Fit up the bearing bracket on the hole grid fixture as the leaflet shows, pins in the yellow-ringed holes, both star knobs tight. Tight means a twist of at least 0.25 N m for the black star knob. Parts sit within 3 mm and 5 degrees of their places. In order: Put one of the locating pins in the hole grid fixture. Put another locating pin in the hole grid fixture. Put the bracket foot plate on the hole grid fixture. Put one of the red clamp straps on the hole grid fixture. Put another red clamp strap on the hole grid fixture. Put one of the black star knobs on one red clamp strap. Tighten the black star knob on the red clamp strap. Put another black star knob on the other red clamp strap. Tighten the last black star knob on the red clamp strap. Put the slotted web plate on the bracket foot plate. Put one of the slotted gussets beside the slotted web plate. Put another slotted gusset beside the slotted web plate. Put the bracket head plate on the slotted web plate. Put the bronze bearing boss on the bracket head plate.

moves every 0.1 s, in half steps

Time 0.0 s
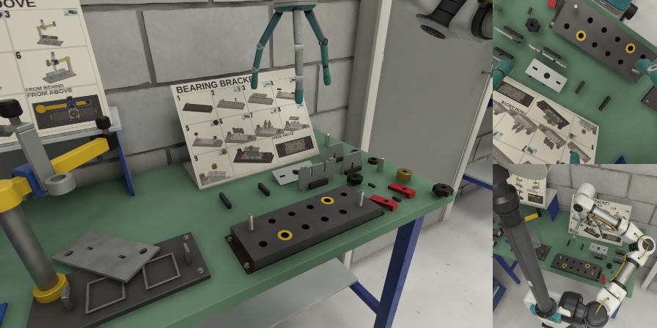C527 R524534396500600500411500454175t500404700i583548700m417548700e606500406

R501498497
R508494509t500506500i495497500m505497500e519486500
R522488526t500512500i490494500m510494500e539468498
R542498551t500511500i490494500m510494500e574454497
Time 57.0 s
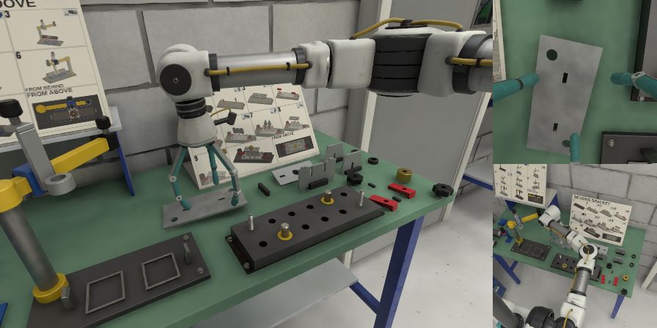C527 R476590382507600505489506401113t500437700i555531699m446532700e562518361

R498484501507596503500t500484500i514508501m486508500e491494494
R498484501507598503500t500488500i510506500m490506500e491492494
R498486504508598505500
R497486507508598505500
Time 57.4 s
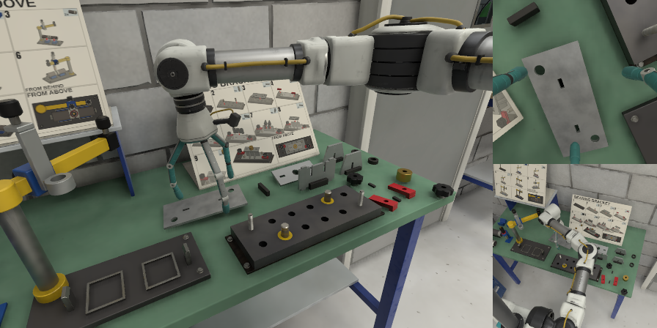C527 R476588382508600505442508419142t500422700i567538699m433539700e561517361

R497488509507598503500
R497490509507598503500
R497492509507598503500e487498491
R498494511507598503500e490498492
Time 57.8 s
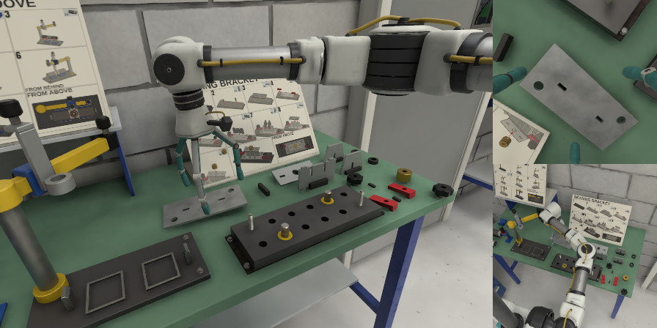C527 R475587384508600504410509458142t500422700i567539699m433539700e559518360

R498494511507598503500e487498491
R498496511507596503500e487502491
R498498511508596502500e485502491
R498498511508598502500
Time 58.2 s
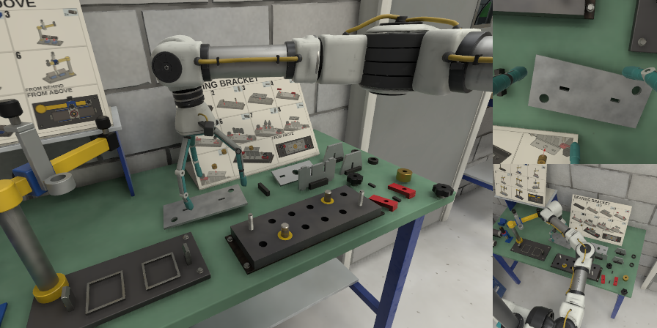C527 R475587386509600503400509502142t500422700i567539699m433539700e558517359

R498500511508598502500
R498500511508598502500
R498502511508598502500
R498502511508598502500
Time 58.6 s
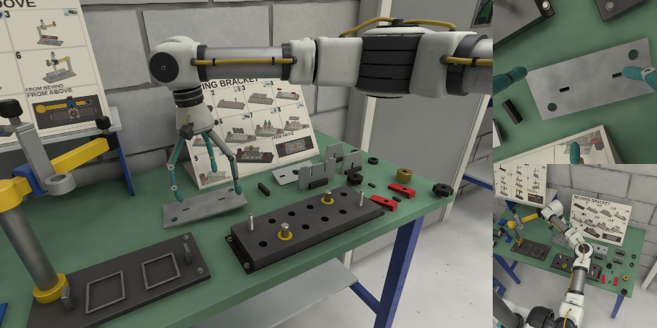C527 R475587388510600502418507557142t500422700i567539699m433539700e556518358

R498502511508598502500e482502487
R497506509508596502500e482502487
R497510507508592502500e484504489
R499514506508582502500
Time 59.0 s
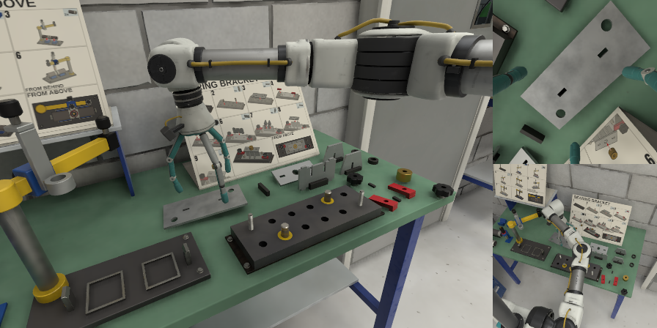C527 R474589390510600502455503589142t500422700i567539699m433539700e554518357

R499512503507558500500
R500506500504534500500
hold
hold
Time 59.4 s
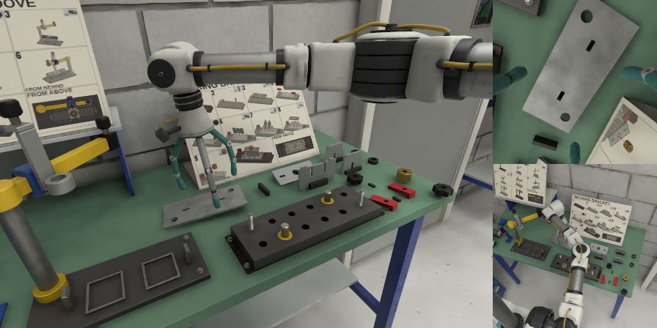C527 R474590391510599502473501596142t500422700i567539699m433539700e554519356

hold
hold
R501510497
R501524497
R501538497
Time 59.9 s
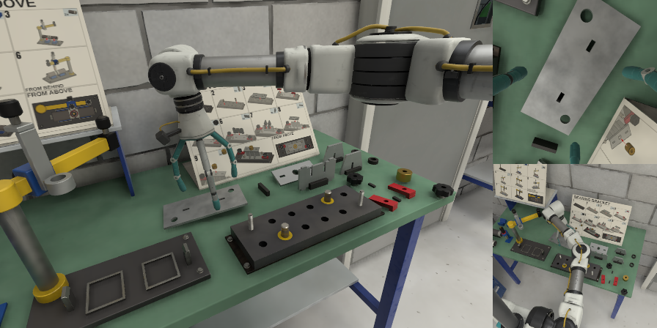C527 R474592391510599502474501597142t500422700i567539699m433539700e553520356

R501542497
R501538497
R501532497
R501520497
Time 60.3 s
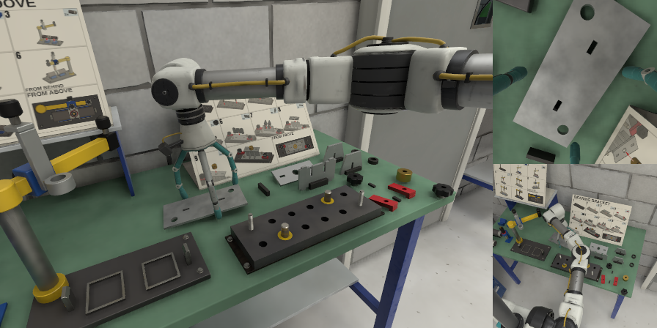C527 R474598391510599502474501597142t500422700i567539699m433539700e553524356

hold
R501502497
hold
hold
Rt500518501i501501500m511493500
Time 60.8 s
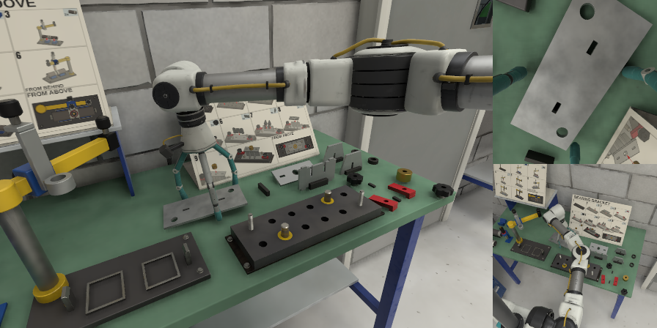C527 R474599391510599502474501597141t500423700i567538699m434538700e553524356

Ri485492501
Rt500515500m510494500
Rt500515499i487493501m508495499
Rt500518500i495496501m511492500
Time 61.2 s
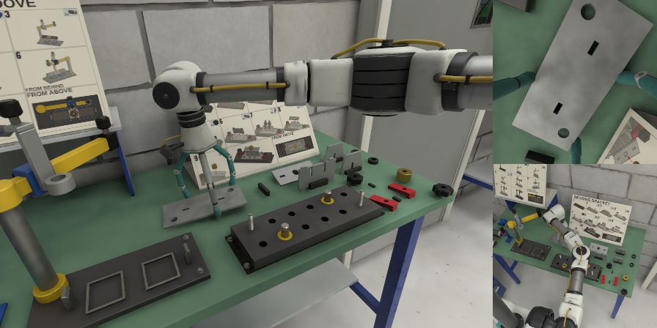C527 R474599391510599502474501596117t500437700i556534700m444535699e554524356

Ri497496501m512488500
Rt500515500i497495501m514483500
Rm514479500
Rm512476500
hold
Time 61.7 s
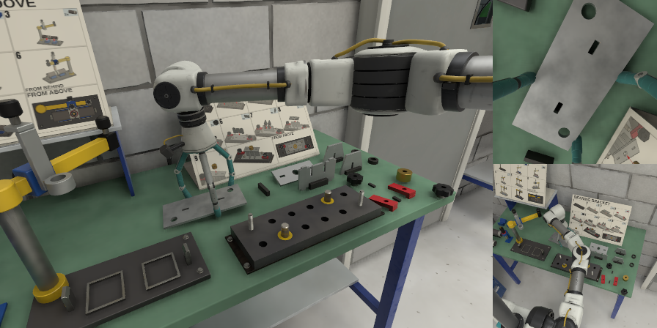C527 R474599391510600502473501596115t500436700i556534700m448533700e554525356

hold
R501496497
R501492497
R500488496
R501484494
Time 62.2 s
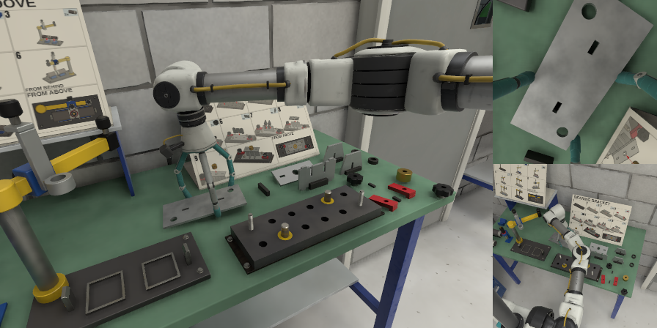C527 R474599391510600502473501596115t500435700i556534700m447531700e554524356

R501478494m501498499
R501472494m502497499
R501470497i499495500m503495498
R501468497t500514500i499492500m504488499
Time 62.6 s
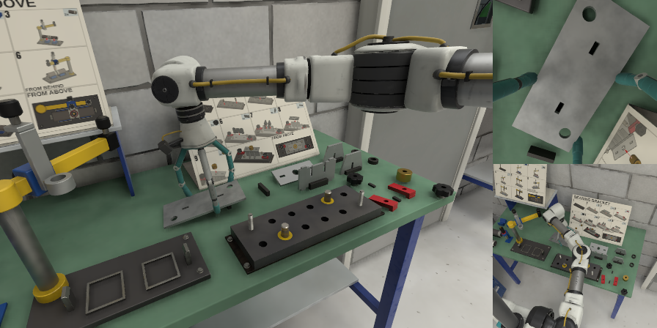C527 R474596391510599502474501596115t500438700i555536701m447536698e554523356

R501464497m505482499
R501468497m506479500
R501476497
Rm502497502
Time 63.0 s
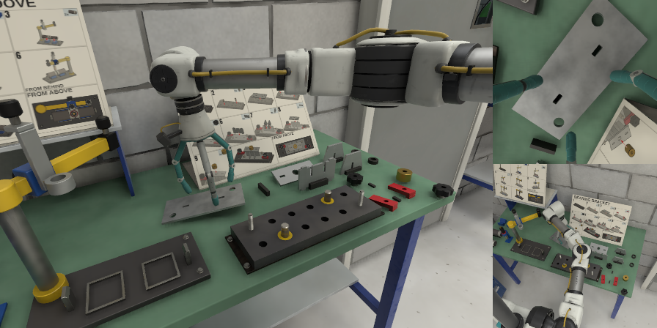C527 R474592391510599502473501596103t500445700i555528701m448524699e554521356

Rm501506502
R500502496m498510501
R501498497m499503499
hold
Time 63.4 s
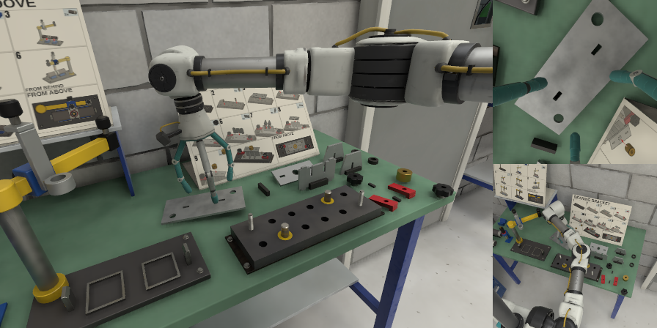C527 R474592391510599502474501597100t500451700i555528701m449530699e553521356

hold
Rm499500500
hold
Rt500492500i494500499m503498500
R495498496501504502500t500487500i499503499m498501500
R488496493501508502500t500483500i506506499m493504500
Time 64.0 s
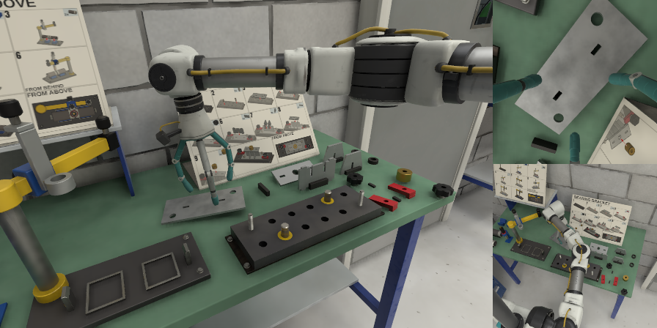C527 R474591391510599502475501597107t500440700i552530700m448530699e553521356

R481496493503512501500t500484500i513508500m488507500
R477496491503516501500t500486500i512507500m488507500
R476498492504518502500
R479504492504518502500
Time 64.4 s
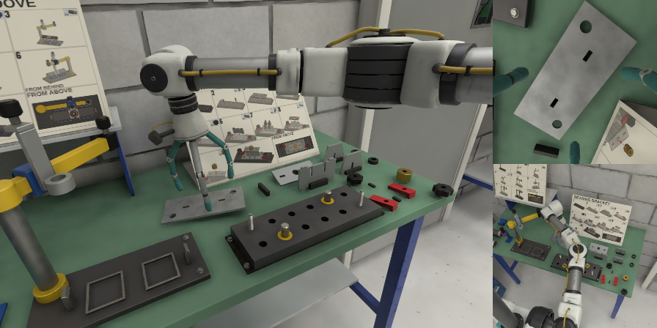C527 R471591390510600502481500598138t500424700i565537700m435538700e550521353

R484510494502516503500
R491516497501512502500
R495520496501508502500
R498524497
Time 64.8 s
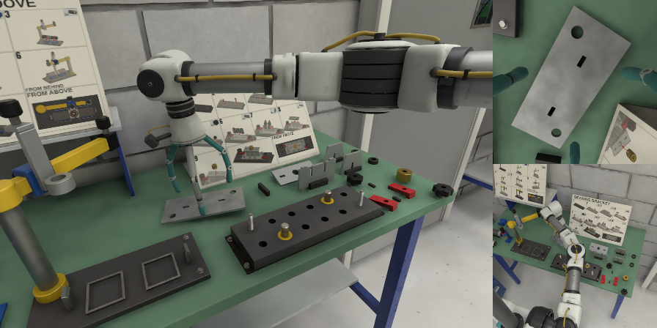C527 R469594390509600502489499599139t500424700i566538700m434538700e548522352

R500526496
R502526496
R502524496
R502522496
